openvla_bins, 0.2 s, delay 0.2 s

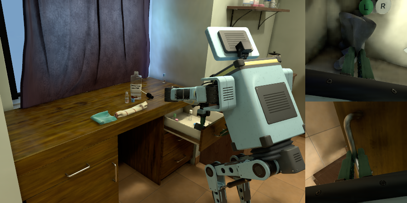R 515 238 1753, -54 46 70, -49 -85 19, 10. L 366 174 1750, -7 98 18, 68 -8 73, 8. Base. Camera 1399, 4 -93 -36

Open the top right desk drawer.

128 128 128 128 128 128 0 132 131 133 124 129 125 15 128 128 128
